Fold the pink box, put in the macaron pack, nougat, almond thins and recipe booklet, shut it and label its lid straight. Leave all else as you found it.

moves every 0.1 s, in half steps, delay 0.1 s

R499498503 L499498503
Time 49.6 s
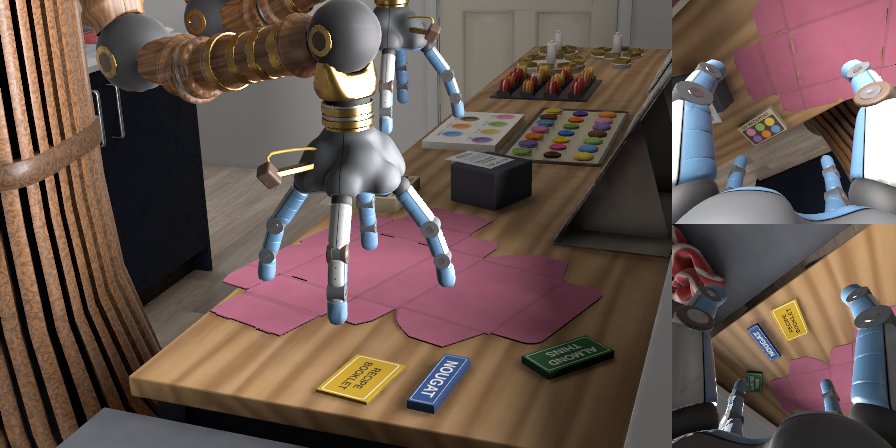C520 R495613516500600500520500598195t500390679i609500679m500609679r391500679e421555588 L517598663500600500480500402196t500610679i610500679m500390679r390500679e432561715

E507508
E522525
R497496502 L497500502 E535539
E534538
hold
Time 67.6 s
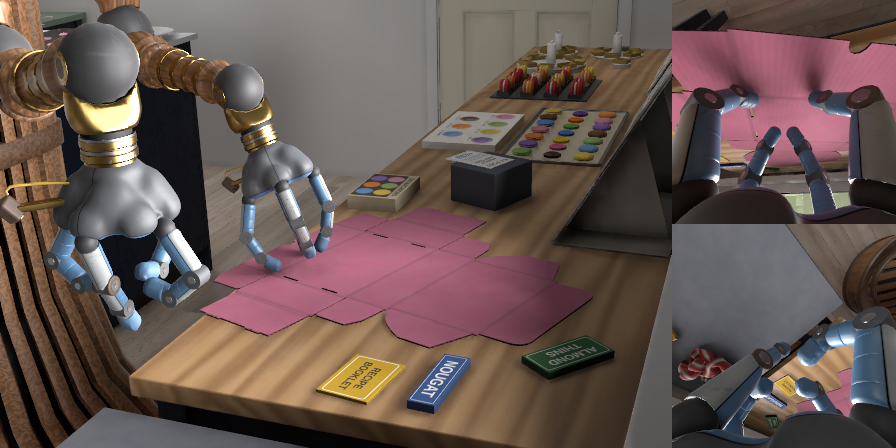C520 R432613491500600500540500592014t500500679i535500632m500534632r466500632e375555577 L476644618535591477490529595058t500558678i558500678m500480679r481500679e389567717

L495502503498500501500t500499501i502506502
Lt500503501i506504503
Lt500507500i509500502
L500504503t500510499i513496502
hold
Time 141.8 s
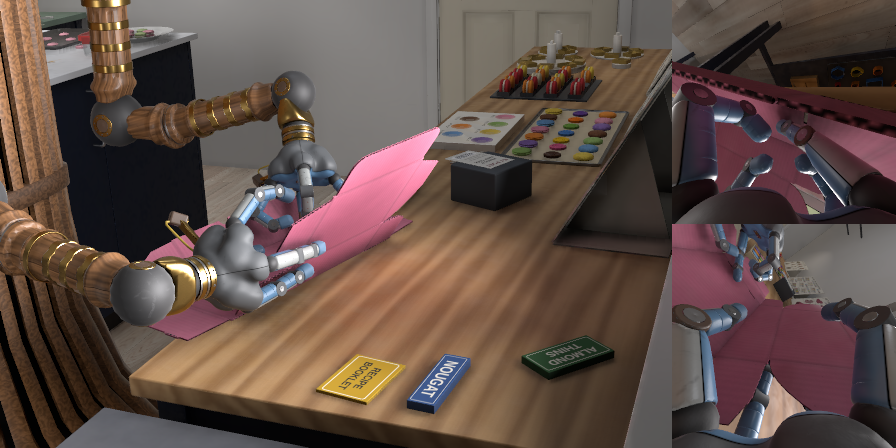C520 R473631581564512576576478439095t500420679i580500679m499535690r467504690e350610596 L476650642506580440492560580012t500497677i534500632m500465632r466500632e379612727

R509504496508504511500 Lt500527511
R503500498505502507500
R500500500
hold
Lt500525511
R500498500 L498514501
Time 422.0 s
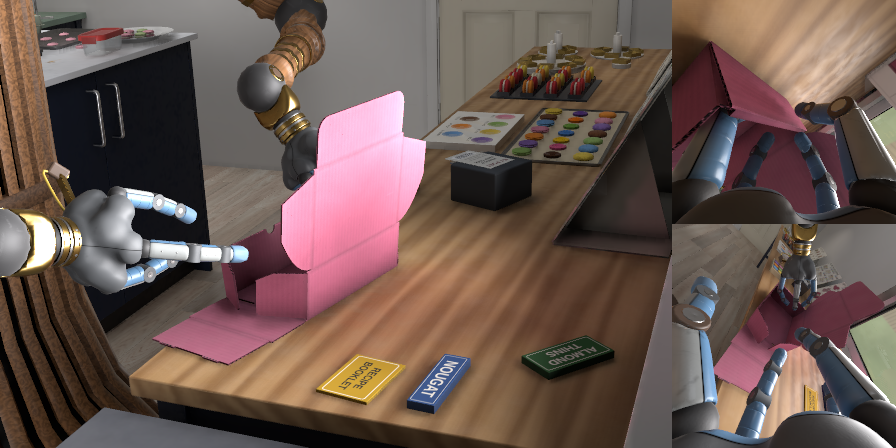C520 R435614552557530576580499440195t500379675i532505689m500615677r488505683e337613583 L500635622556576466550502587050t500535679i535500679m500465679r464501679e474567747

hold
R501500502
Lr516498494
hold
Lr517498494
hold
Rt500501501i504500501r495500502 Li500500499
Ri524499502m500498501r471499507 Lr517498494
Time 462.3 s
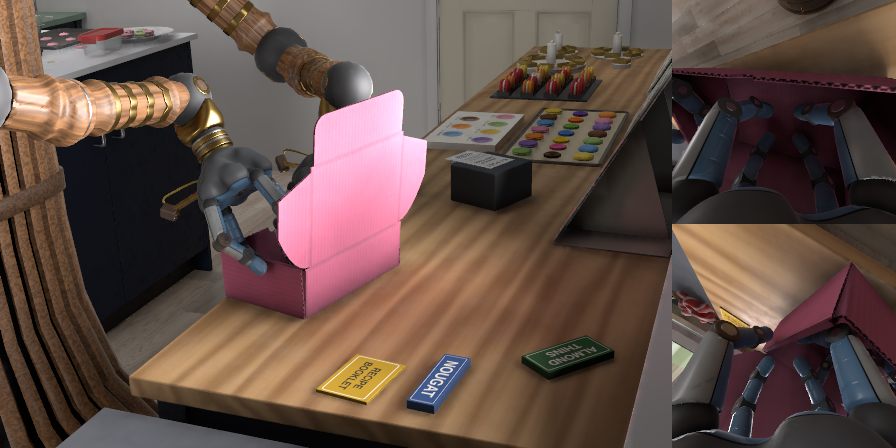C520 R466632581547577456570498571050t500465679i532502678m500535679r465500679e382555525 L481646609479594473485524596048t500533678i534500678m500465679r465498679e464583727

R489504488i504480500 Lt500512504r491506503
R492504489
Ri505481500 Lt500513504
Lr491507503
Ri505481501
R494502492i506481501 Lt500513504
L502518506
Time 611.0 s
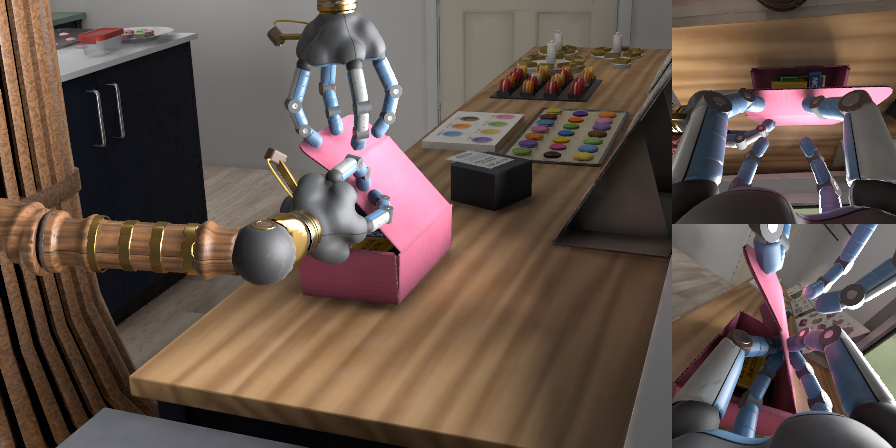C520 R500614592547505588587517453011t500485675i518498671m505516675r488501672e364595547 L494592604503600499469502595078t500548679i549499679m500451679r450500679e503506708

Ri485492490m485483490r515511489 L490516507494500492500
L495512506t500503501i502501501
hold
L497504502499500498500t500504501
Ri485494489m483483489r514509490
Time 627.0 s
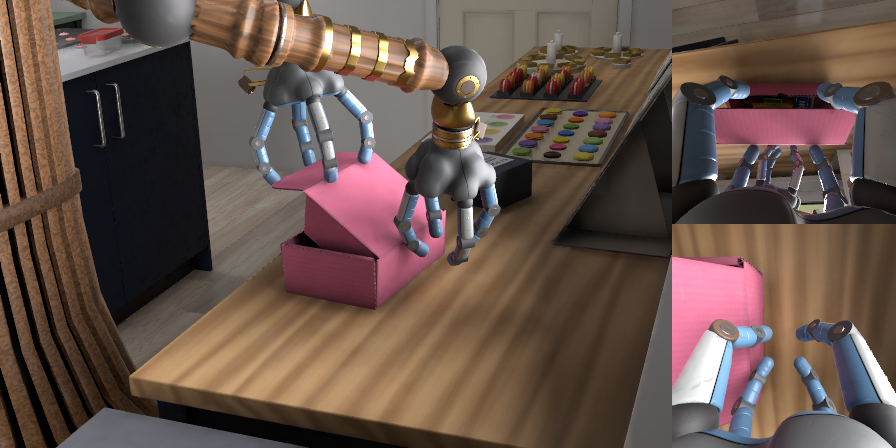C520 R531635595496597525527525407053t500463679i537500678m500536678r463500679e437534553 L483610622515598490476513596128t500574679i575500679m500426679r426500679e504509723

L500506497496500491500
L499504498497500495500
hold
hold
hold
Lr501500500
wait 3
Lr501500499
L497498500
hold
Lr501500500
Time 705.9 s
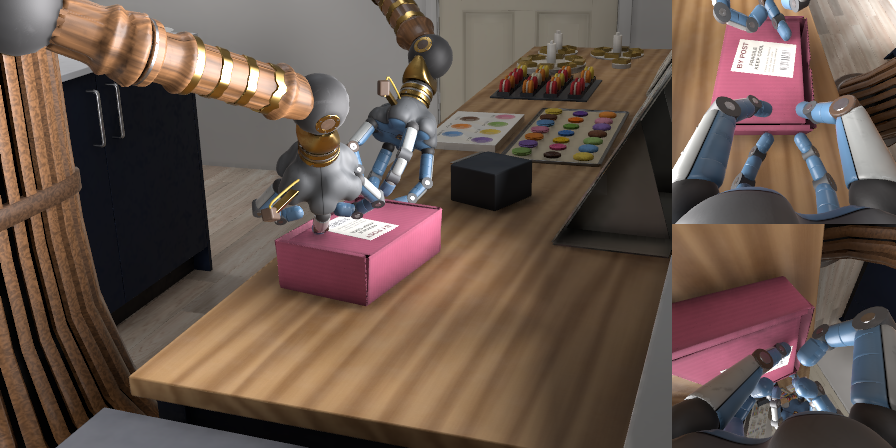C520 R482630606494582557492443582014t500501678i534500632m500534632r466500633e403529518 L508630645462571440413450496054t500537679i537500679m500463679r463500679e492527767

hold
R500500503t500498501
R500500503
R500500503
R500500503
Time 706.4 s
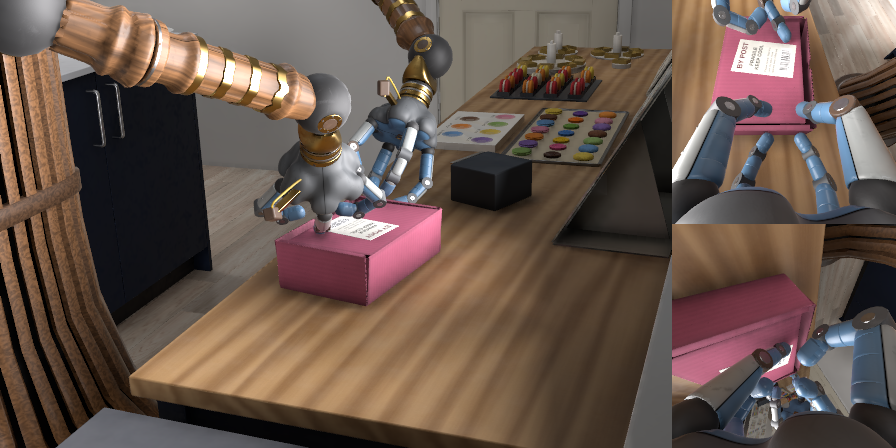C520 R483630606494582557492443582014t500501678i534500632m500534632r466500633e404530518 L508630645462571440413450496054t500537679i537500679m500463679r463500679e492527767

R501498504t500498501
R501500504
R501500502t500498501 Lm501501500
R502500503
hold
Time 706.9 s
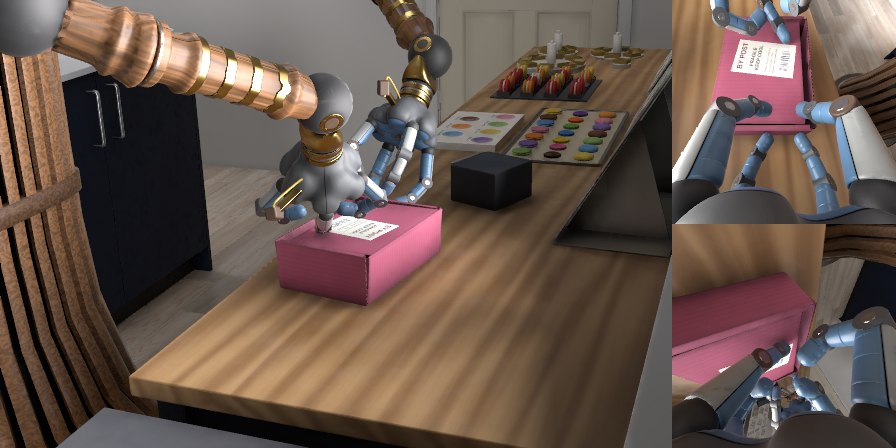C520 R483630607494582557492443582014t500500679i534500632m500534632r466500633e404530519 L508630645462571440413450496054t500537679i537500679m500463679r463500679e492527767

R502500506
hold
hold
Lm501502500
R500500503 Lr501500500
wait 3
R500498503
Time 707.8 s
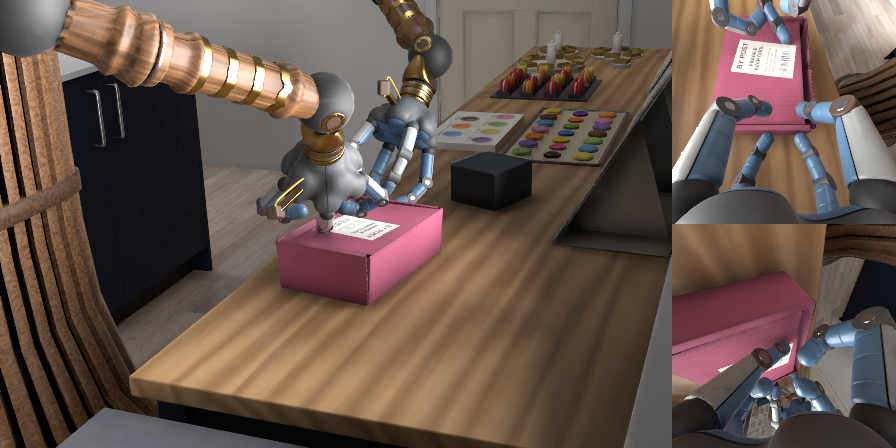C520 R484630607494582557492443582015t500500679i534500632m500534632r466500633e405530519 L508630645463571440413451496054t500537679i537500679m500463679r463500679e492527767

R500496503
R500496503
R498496501
R498494501t500501500
R500494503t500501499
R500492503t500502499
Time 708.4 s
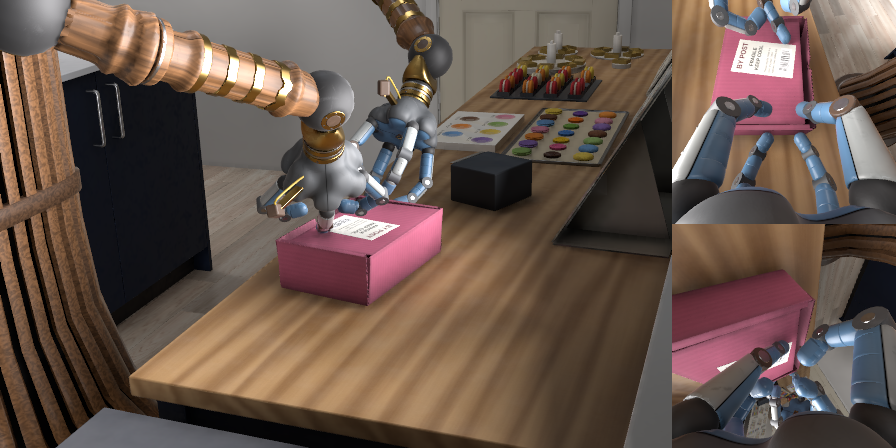C520 R484629608494582557492443582017t500497680i534500632m500534632r466500633e405529519 L508630645462571440413450496054t500537679i537500679m500463679r464500679e492527767

R500492500
R500492500t500504498
R498492501t500503498
R500492503
R498494501 Lm500501499
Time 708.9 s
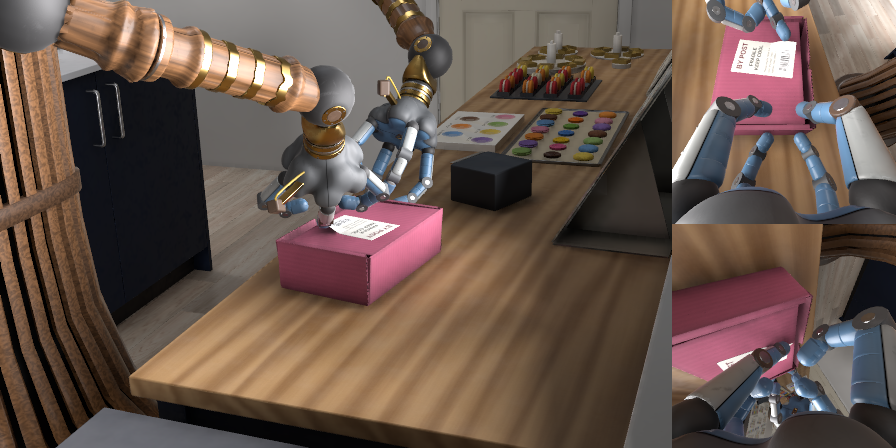C520 R484628608494582557492443582014t500500679i534500632m500534632r466500633e405529519 L508630645462571440413450496054t500537679i537500679m500463679r464500679e492527767

L497498500
Rt500499501
hold
hold
R500498500502502499500
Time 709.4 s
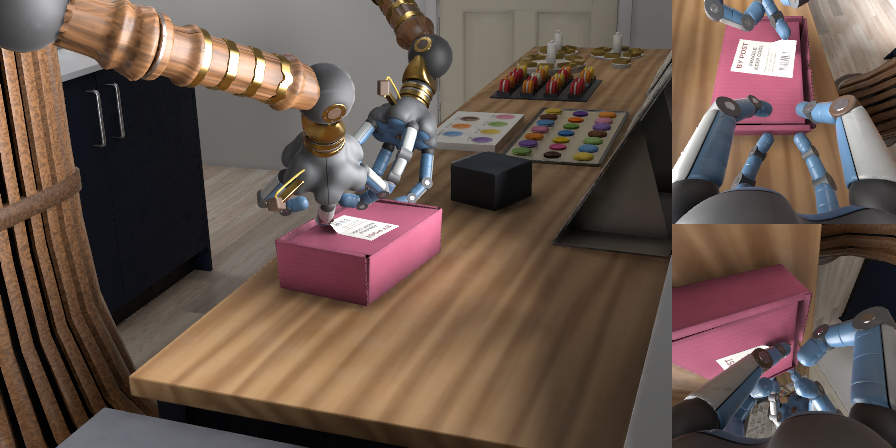C520 R484627608494582557492443582014t500500679i534500632m500534632r466500633e405528518 L508630645462571440413450496054t500537679i537500679m500464679r464500679e492527767

R500498500504504499500
R498496501506506501500
R500498503507508500500t500499500
R500498503509510499500 Lm501500500
R500498503512510499500
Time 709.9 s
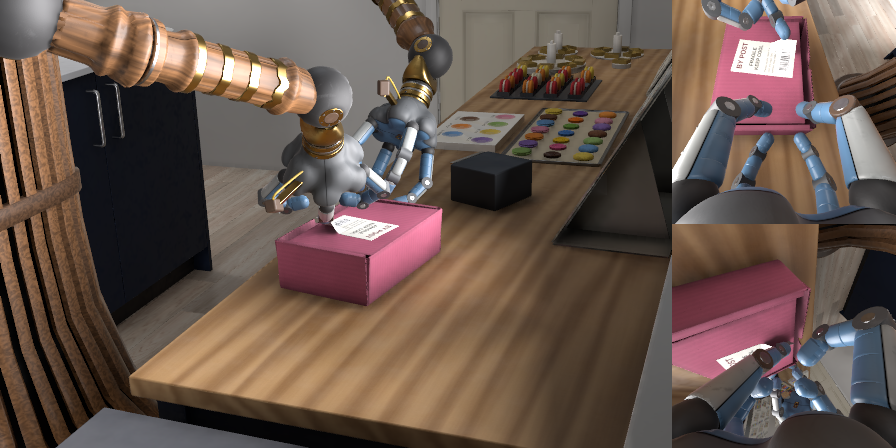C520 R485627608497580560496440580013t500501678i534500632m500534632r466500633e402531518 L508630645462571440413450496054t500537679i537500679m500464678r464500679e492527767

R500498503512510499500t500498501
R498498501512512499500
R498498501512512499500
R498500501512512499500e479526498
R500498503512512499500 Lm501500501
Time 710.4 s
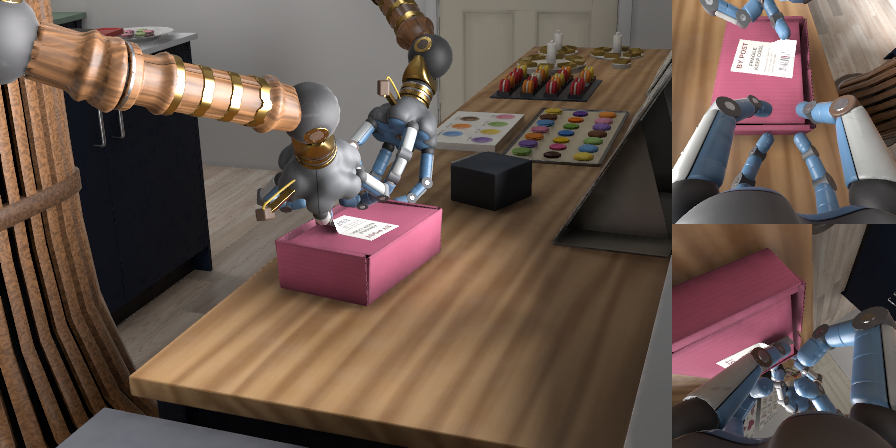C520 R485626609504573568503431573014t500500678i534500632m500534632r466500633e395538516 L508630645462571440413450496054t500537679i537500679m500464678r464500679e492527767

R501498504512510499500t500501500
R501498504512510499500t500501500
R501498504509508499500
R501498504506506498500
R499500506 Lm501499500
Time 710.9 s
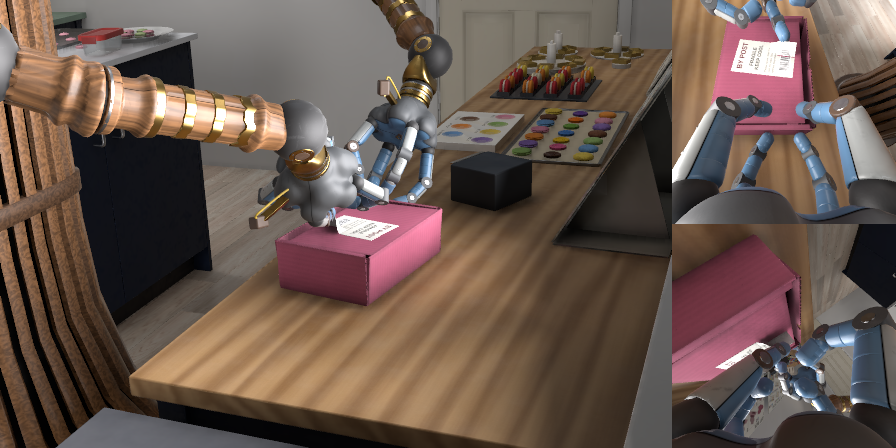C520 R486626610511565575510424565014t500500679i534500632m500534632r466500633e389544515 L508630645462571440413450496054t500537679i537500679m500464679r464500679e492527767

R499502506503502500500
R501502504
hold
hold
hold
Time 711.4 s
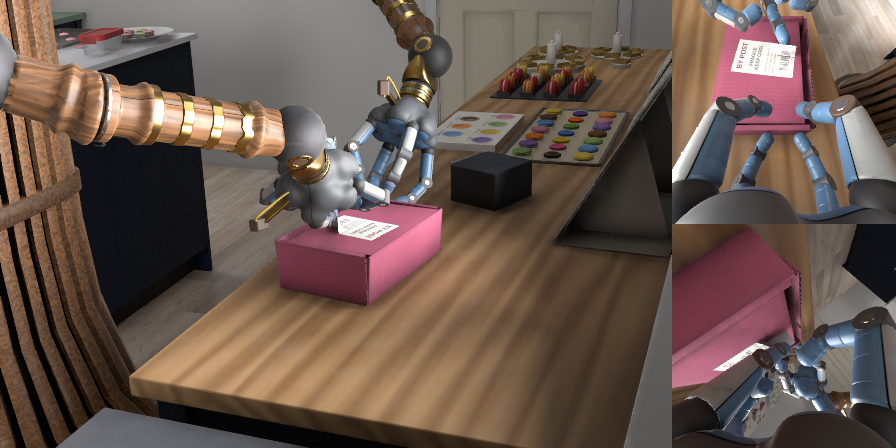C520 R487626611513564576511423563014t500500679i534500632m500534632r466500633e389546516 L508630645462571440413450496054t500537679i537500679m500463679r464500679e492527767

R497502500
R498506501
R498508501
R497508500
R494504499496502501500e512486499
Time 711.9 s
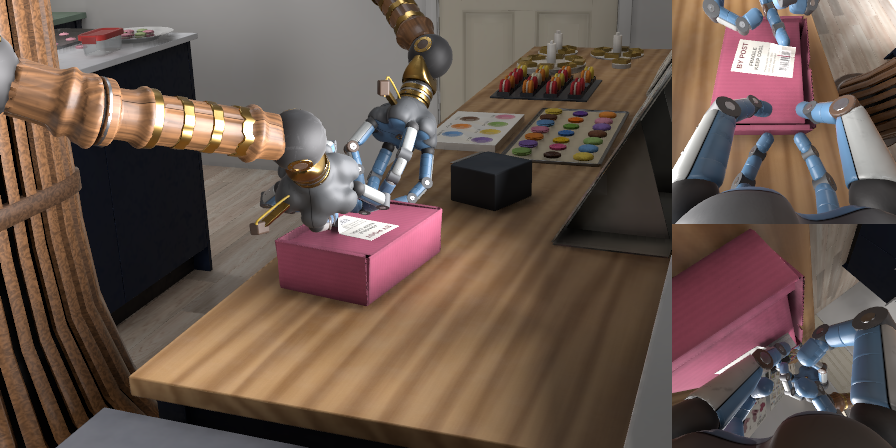C520 R487628612513564576511423563014t500500679i534500632m500534632r466500633e389547516 L508630645462571440413450496054t500537679i537500679m500463679r464500679e492527767

R494502499488508504500
R496498501481514508500 Lm501500499
R495496503476518512500
R495494503474520511500
R495496503471522511500e576380518
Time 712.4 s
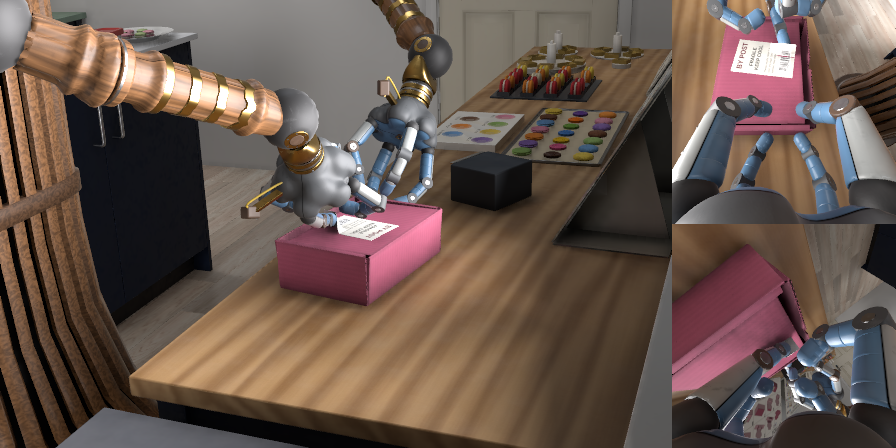C520 R486629611516576563524435572014t500500679i534500632m500534632r466500633e395534514 L508630645462571440413450496054t500537679i537500679m500463678r464500679e492527767

R495496503470522513500
R496494505470522513500e590382552 Lm500500501
R496494505472522512500e580408559 Lr500501500
R498494504472522512500e560446551
R497496502470522513500
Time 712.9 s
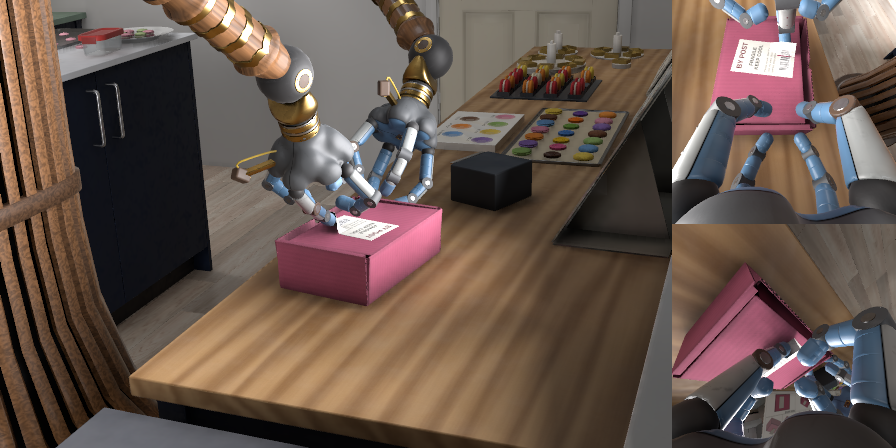C520 R486629611517591537546460579014t500500679i534500632m500534632r466500633e416501524 L508630645462570440413450496055t500537679i537500679m501463679r463500679e492527767

R495498503472520512500
R495498503478518511500 Lr500499500
R497498502481514508500
R497498500487508506500
hold
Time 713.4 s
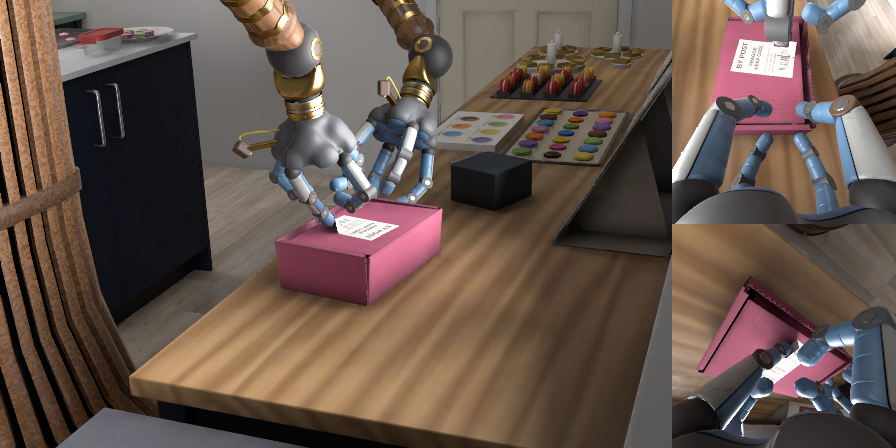C520 R486628612512598514562481576014t500500679i534500632m500534632r466500633e428493536 L508630645462570440413450496055t500537679i537500679m500463679r463500679e492527766

hold
Rm500495502
Lm500501500
Rm500495502
Rm500495502
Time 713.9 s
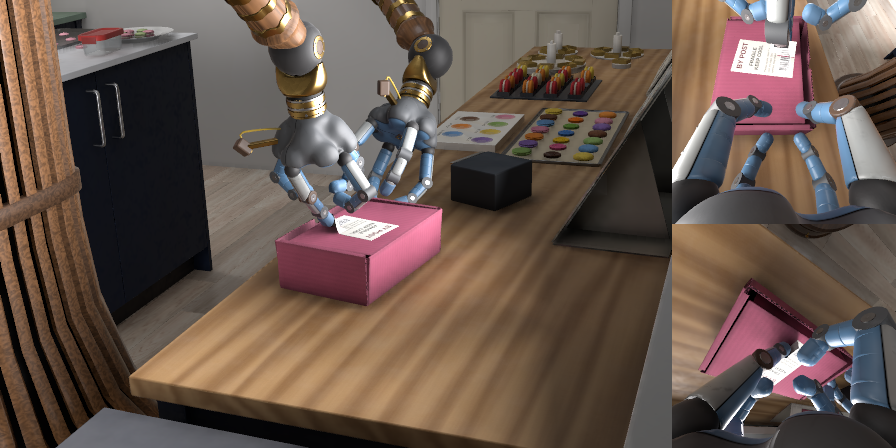C520 R486628611511599513563483576010t500500679i534500632m500530634r466500633e429492538 L508630645462571440413450496055t500537679i537500679m500463679r463500679e492527767

Rm500495502 Lm500501499
Rm500495501
Rm500495501
Rm500495501
Rm500496502
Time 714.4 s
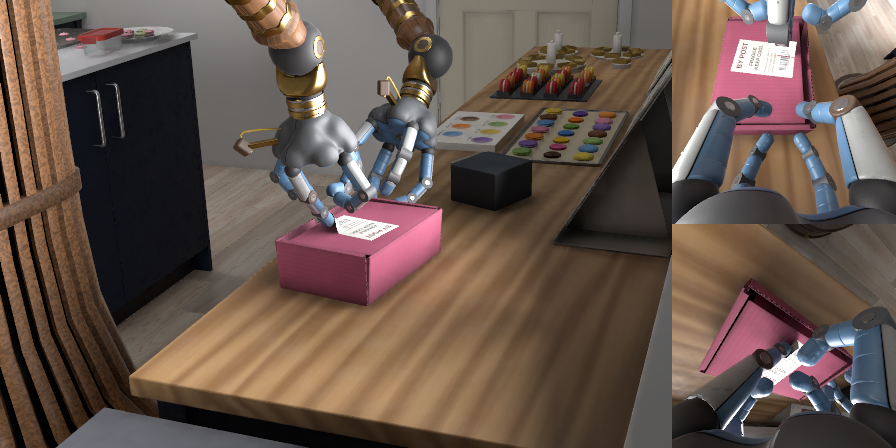C520 R486628612511599513563483576003t500500679i534500632m500523637r466500633e429492538 L508630645462571440413450496054t500537679i537500679m500464678r463500679e492527767

Rm500498502
Rm500499503
Rm500500504
hold
Rm500501504
Rm500501504
Rm500501504
Rm500501504
Rm500501504
Rm500501504
Rm500501504
Rm500502504
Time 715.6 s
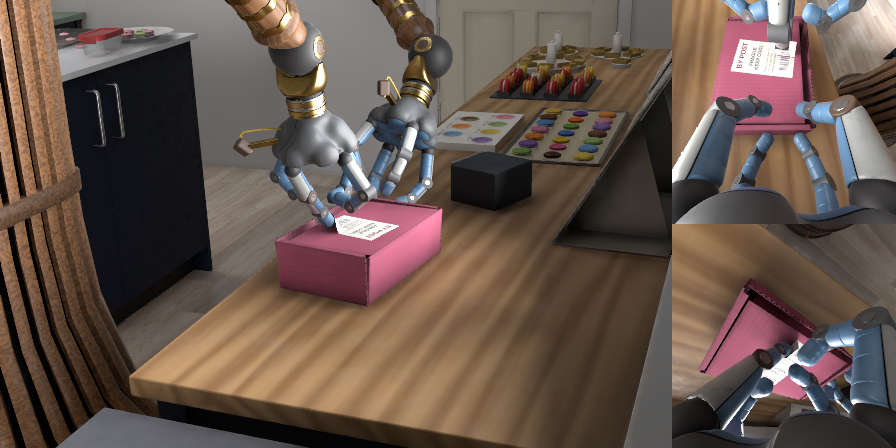C520 R486628612511599513563483576003t500500679i534500632m500523650r466500633e429492538 L508630645462571440413450496054t500537679i537500679m500464678r463500679e492527767

Rm500502504
Rm500502504
Rm500502504
Rm500502504
Rm500502504
Rm500502504
Rm500502504
Rm500503504
Rm500503504
Rm500503504
Rm500503503
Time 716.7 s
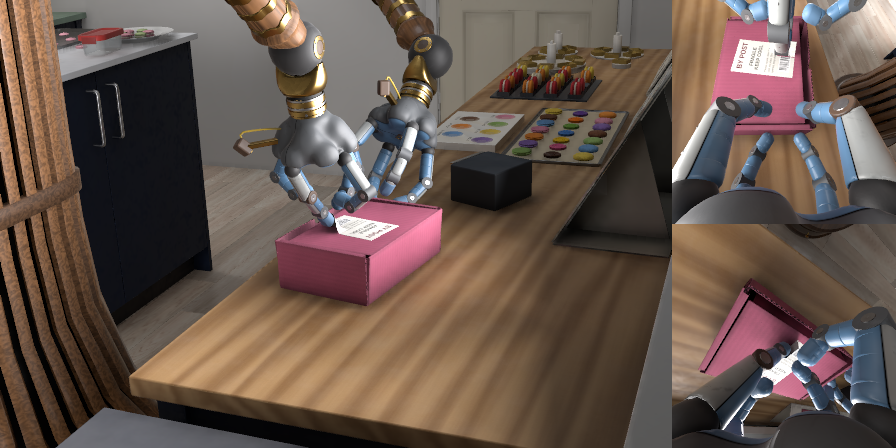C520 R486628612511599513563483576011t500500679i534500632m500531664r466500633e429492538 L508630645462571440413450496054t500537679i537500679m500464678r463500679e492527767

Rm500503503
Rm500503503
Rm500503503
Rm500503503
Rm500503503
Rm500503503
Rm500503503
Rm500503503
Rm500503503
Rm500503503
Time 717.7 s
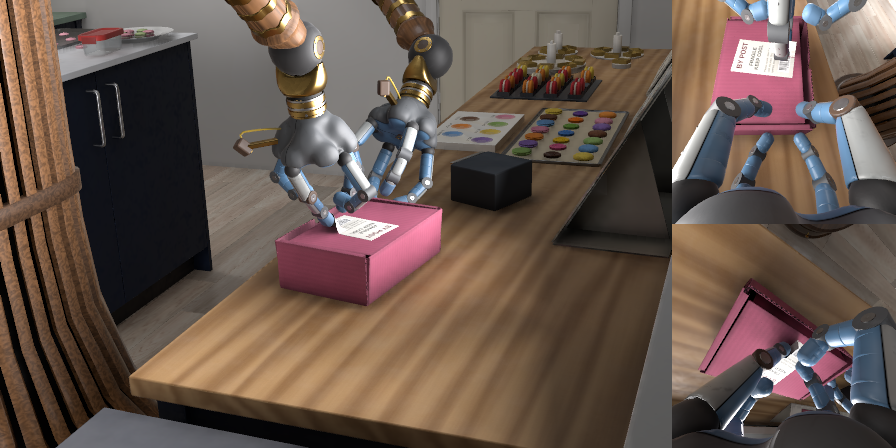C520 R486628612511599513563483576020t500500679i534500632m500540674r466500633e429492538 L508630645462571440413450496054t500537679i537500679m500464678r463500679e492527767

Rm500503503
Rm500504503
Rm500504503
Rm500495501
Rm500495501
Rm500495501
Rm500494501
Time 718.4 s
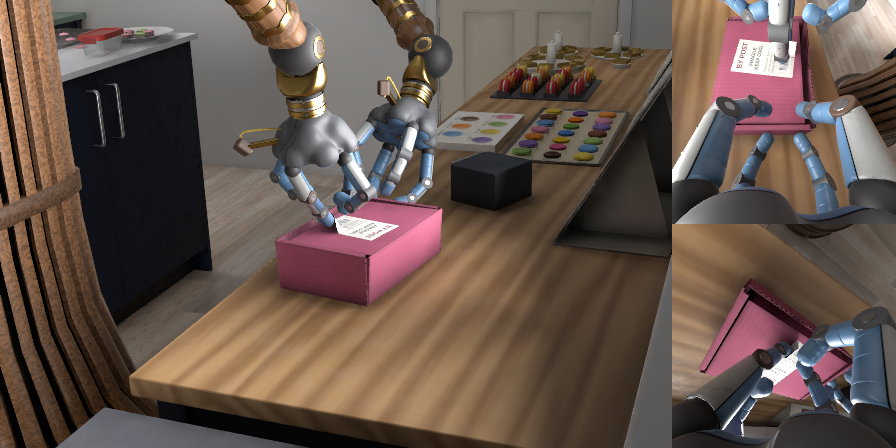C520 R486628612511599513563483576021t500500679i534500632m500541678r466500633e429492538 L508630645462571440413450496054t500537679i537500679m500464678r463500679e492527767

hold
Rm500494501
Rm500494501
Rm500494501
Rm500494500
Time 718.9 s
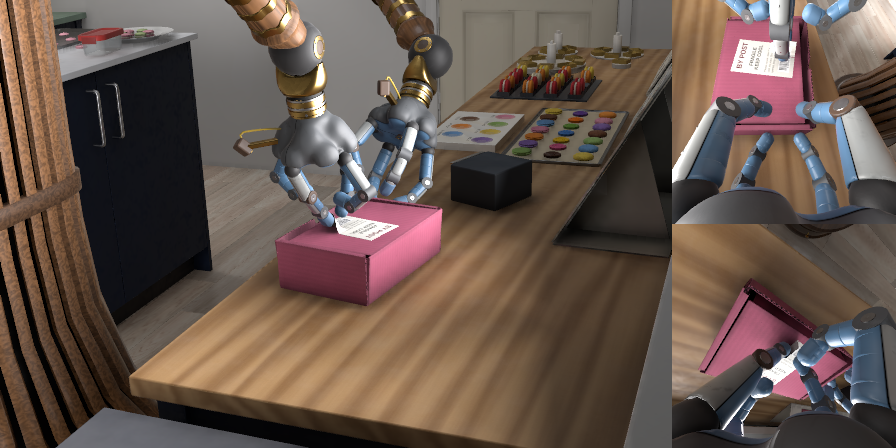C520 R486628612511599513563483576013t500500679i534500632m500533680r466500633e429492538 L508630645462571440413450496054t500537679i537500679m500464678r463500679e492527767

Rm500494500
Rm500494500
Rm500494500
Rm500494500
Rm500494500
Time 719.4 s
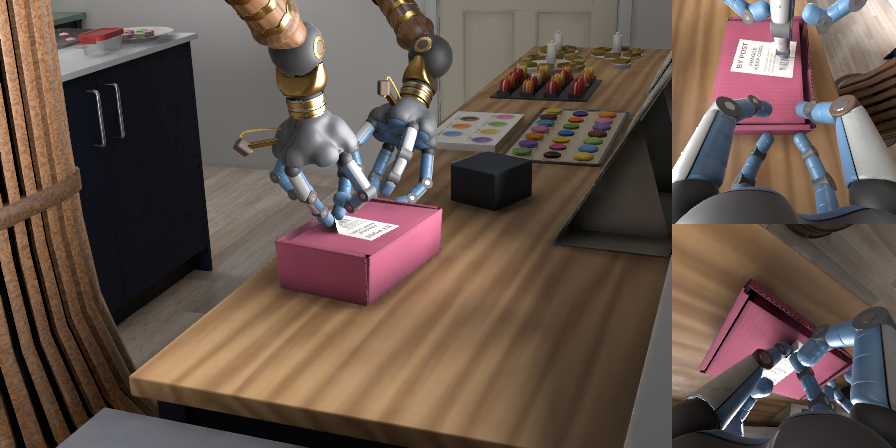C520 R486628612511599513563483576005t500500679i534500632m500525680r466500633e429492538 L508630645462571440413450496054t500537679i537500679m500464678r463500679e492527767

Rm500494500
Rm500494500
Rm500494499
Rm500494499
Rm500494499
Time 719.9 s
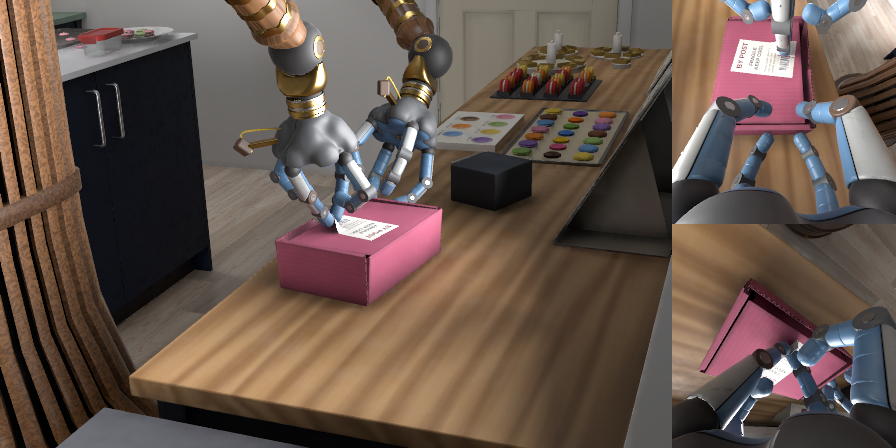C520 R486628612511598513563483576000t500500679i534500632m500518681r466500633e429492538 L508630645462571440413450496054t500537679i537500679m500464678r463500679e492527767

hold
Rm500493498
hold
hold
hold
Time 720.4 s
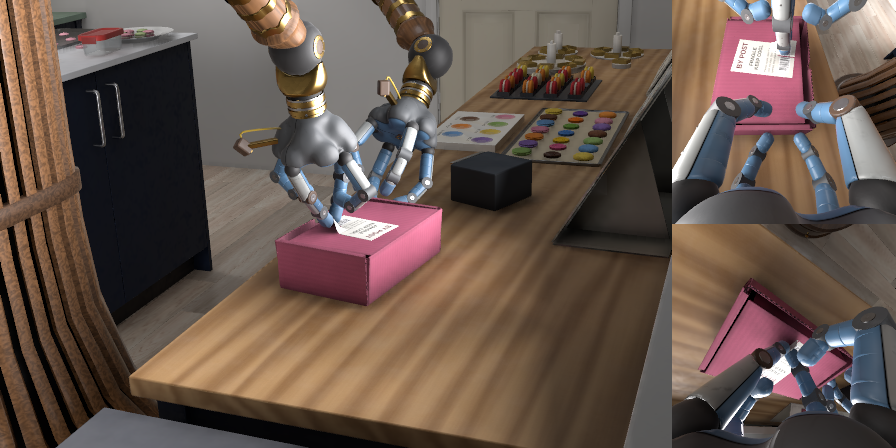C520 R486628612511598514563483576000t500498680i534500632m500516682r466500633e429492537 L508630645462571440413450496054t500537679i537500679m500464678r463500679e492527767

hold
R498500501 L500494503t500498500i498500500m500501500r503500499
L501488504t500493500i492500500m500507500r508500499
R500500503 L502484506t500489500i488500500m500511500r512500500
R501500504 L502480506t500489500i488500500m500511500r511500500
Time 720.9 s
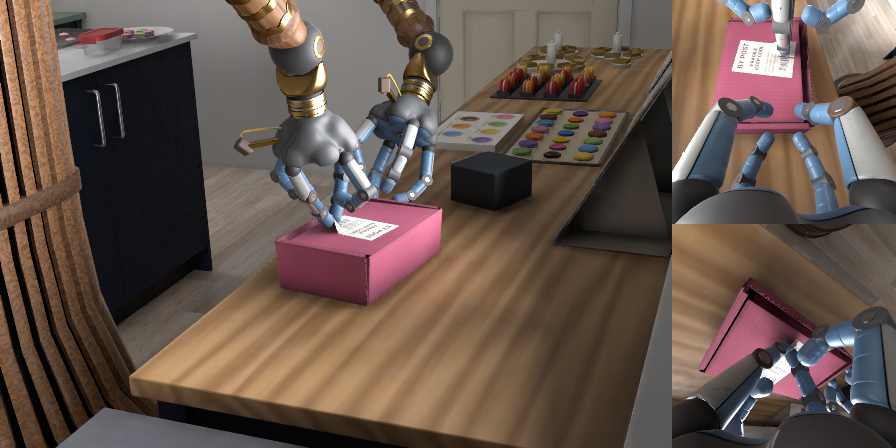C520 R486628612511598513563483576000t500498680i534500632m500515682r466500633e429492538 L508629646462571440413450496046t500533679i533500679m500467679r468500679e492526767

L502474499500498500500t500488500i487500500m500512500r512500500
L501470492t500488500i487500500m500512500r513500500
L500476486t500494500i498500499m500506500r505500500
L496484481t500494497i490500495m500510495r510500495
L493492476t500498500i497500500m500502500r503500500
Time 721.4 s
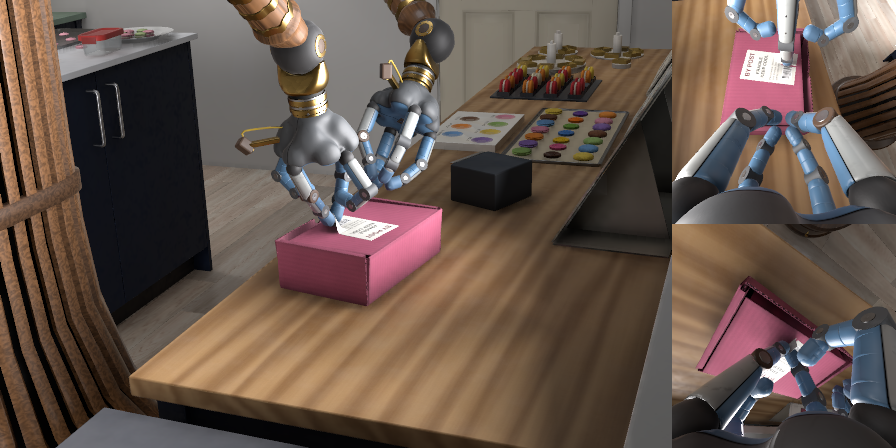C520 R486628612511598513563483576000t500498680i534500632m500515681r466500633e430493538 L509623645463571440413450495015t500517679i518500679m500482679r483500679e492522768

L493498473t500497499i495500498m500505498r505500498e512502472
L495502472t500491495i487500492m500513493r514500492
L495502472t500500501i500500501m500500501r500500501
L492500471t500499499i498500499m500502499r503500499
L493500473t500491495i487500492m500513492r514500492
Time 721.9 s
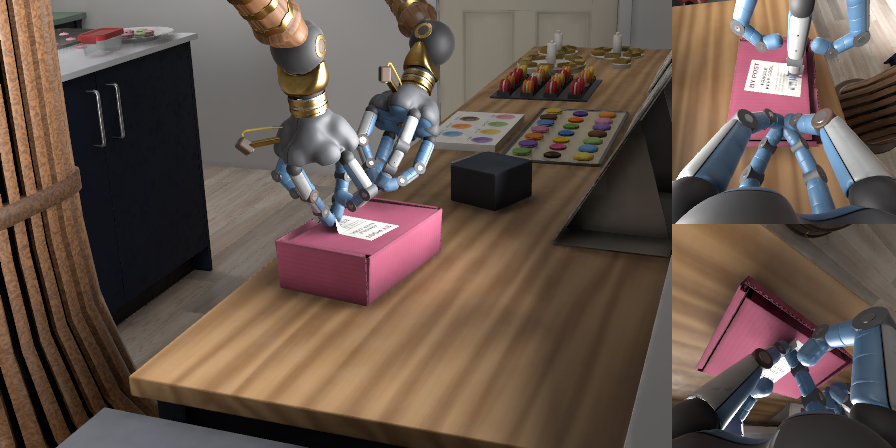C520 R486628612511598513563483576000t500498680i534500632m500515681r466500633e430493538 L508623637462570440413450496007t500513678i512500677m500487677r488500677e494522762

L493506480t500500501i501500501m500499501r498500501
L492510486t500497499i496500499m500504498r505500498
L495512489t500491495i486500492m500514492r514500491
L495510493t500501501i502500502m500499502r498500502
L495504496i503500502r496500502
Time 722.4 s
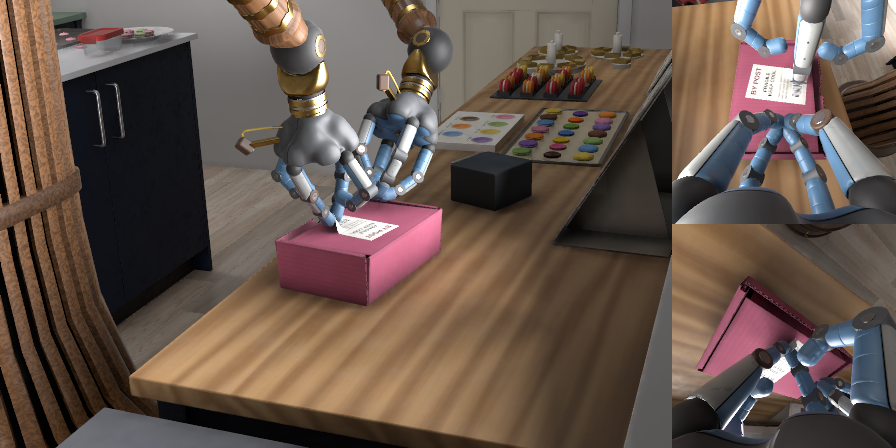C520 R486628612511598513563483576000t500498680i534500632m500515681r466500633e430493538 L507626633462570440414450495004t500512677i510500676m500488676r490500677e495525758

L496500498
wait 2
Rm500492496
Rm500487493
hold
Rm500488494
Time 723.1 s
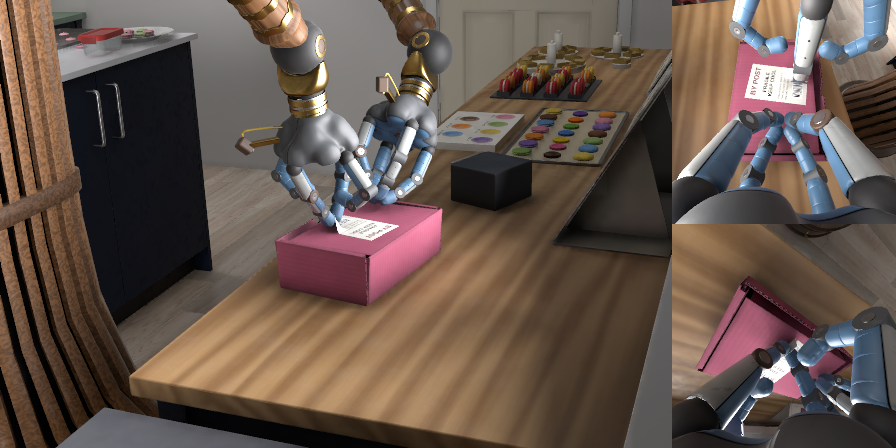C520 R486628612511598513563483576000t500498680i534500632m500514681r466500633e430493538 L507626632463570440413450495009t500514679i513500679m500486679r486500679e495525758

Rm500489494
Rt500503498
Rm500490495
hold
hold
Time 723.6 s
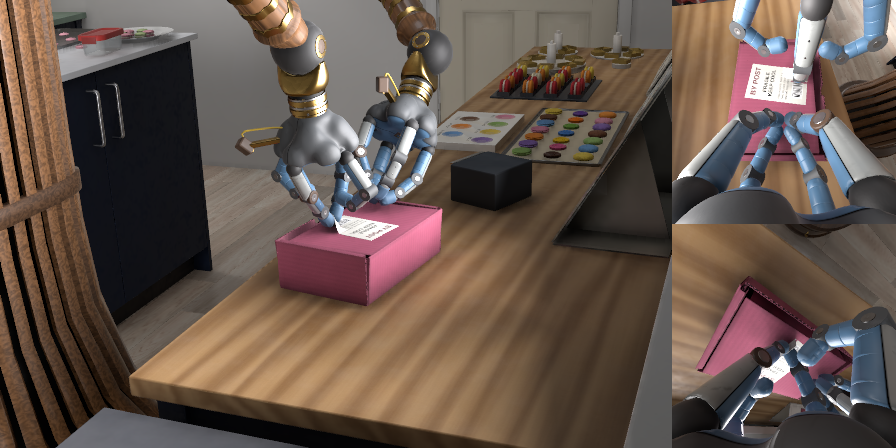C520 R486628612511598513563483576000t500497680i534500632m500513681r466500633e430493538 L507626632463570440413450495009t500514679i513500679m500486679r486500679e495525758

hold
R498500501 L496500501
L496500501502502499500
R500500503 L496502498
L498502497
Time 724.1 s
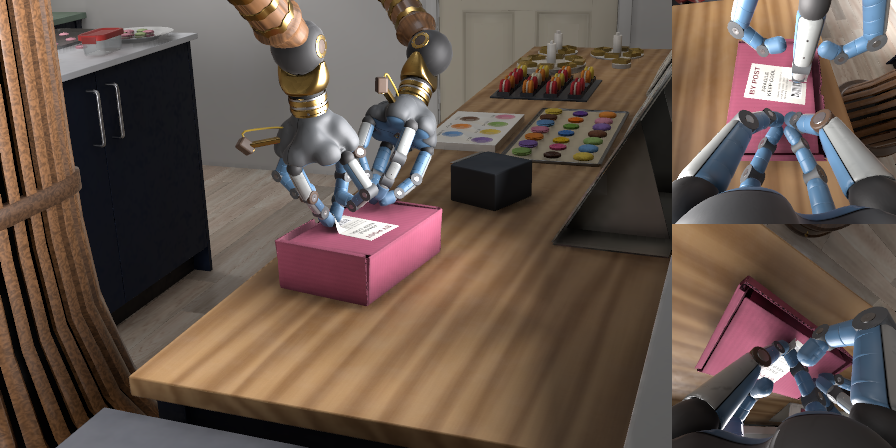C520 R486628613511598513563483576000t500497680i534500632m500513680r466500633e430493538 L507626633462571440413450496009t500514679i513500679m500486679r486500679e496525758

L499502498
L497502500e503504490
hold
L497502500
L497502500
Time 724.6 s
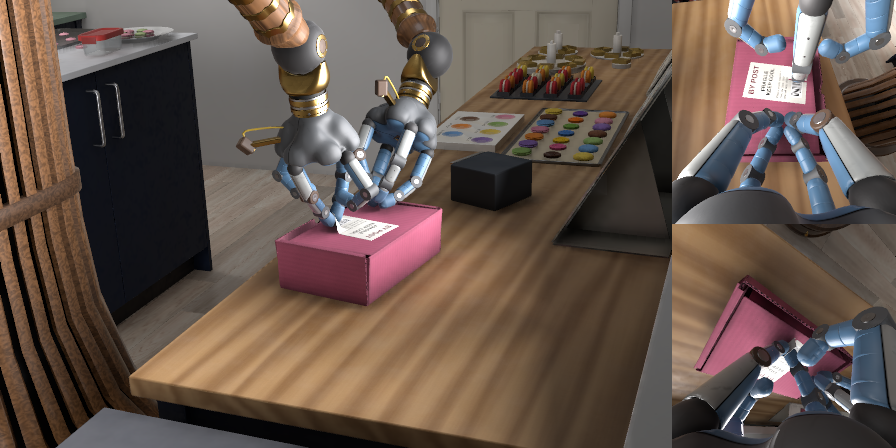C520 R487628613511599513563483576000t500497680i534500632m500513680r466500633e430493538 L506627632462571441413450496009t500514679i513500679m500486679r486500679e496525757

L497502500
hold
L497500500
L497502500
hold
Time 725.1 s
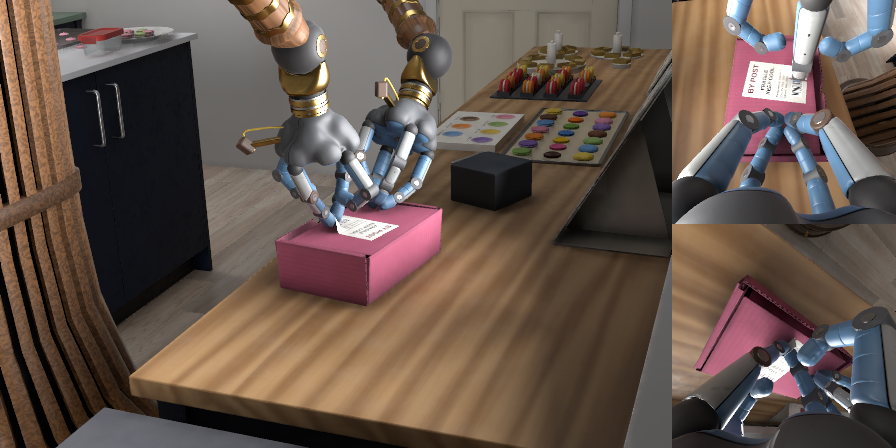C520 R487628613511599513563483576000t500497680i534500632m500513680r466500633e430493538 L506628632462571440413450496009t500514679i513500679m500486679r486500679e496526757

Lm499500500
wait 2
L497500500
L497502500
hold
Lm498499500
L497502500
Lm497498500
L496502498r499499501
L496504498
hold
Lm497497502r498498501
hold
Lr497498501
Lm496496502
Lm496496503r497497502
R497498500 Lm496495503
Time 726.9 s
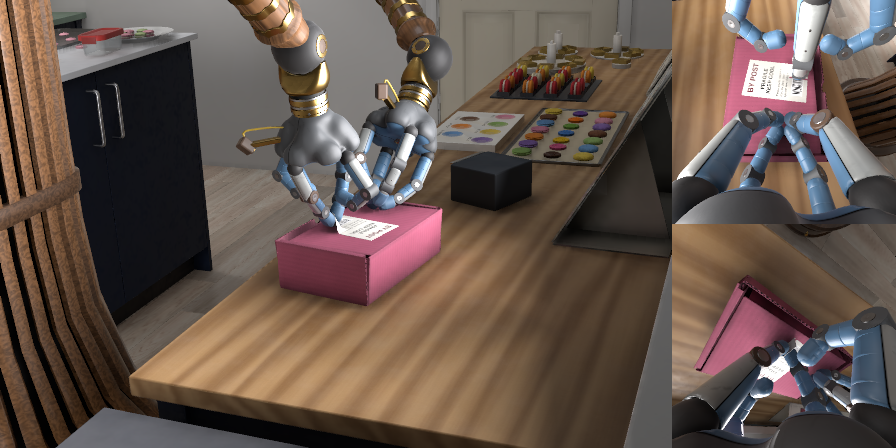C520 R487628613511598513563483576000t500497680i534500632m500513680r466500633e430493538 L507629632463571440413451496007t500514679i514501679m501488678r487501678e496526757

R497496500 Lr497497502
R497494500
R499492498500500497500 Lm496494503
R498490497 L496502501r496497501
R497490495505500497500
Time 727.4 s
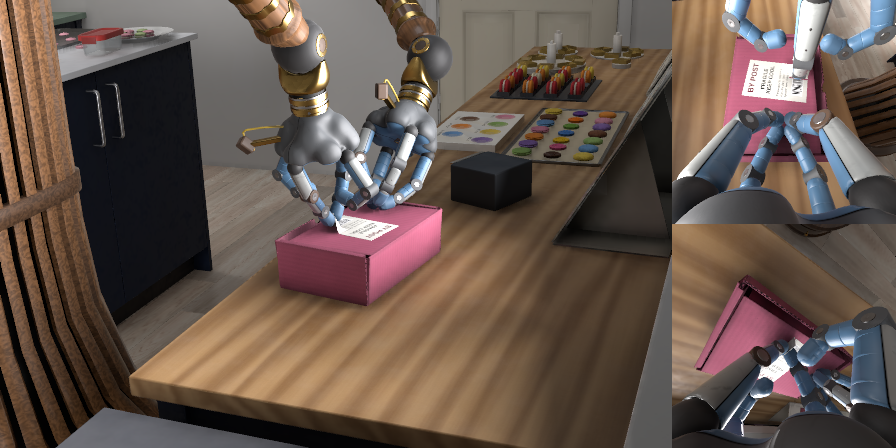C520 R487628613511598514563482576000t500496681i534500632m500512680r466500633e430493538 L507629632462571440413451496007t500514679i514501679m500488678r487501679e496526757

R497490495507500495500 Lm496493504r496497502
R498492494507500493500e486500483 Lr496497502
R497492495509500491500
R495492493512500489500 L496504498m495493503r496497502
R494492495515500490500
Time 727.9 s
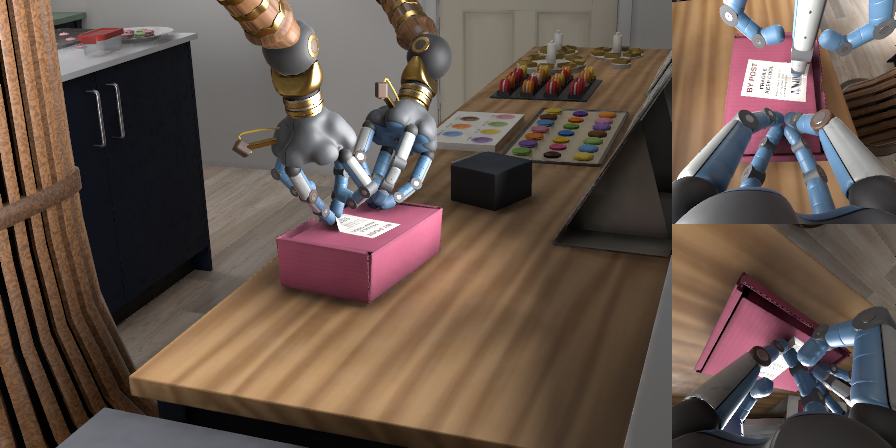C520 R487627612516597519562475575000t500495681i534500632m500511680r466500633e426493534 L507628632463571440413451496007t500514679i514500679m500487679r487500679e496526757

R493492493516500489500 Lm495492503
R494494492517500486500e461520462 L497502500
R494494492518500485500m500494497
R493496493522500482500 L496504501
R494496495517500486500
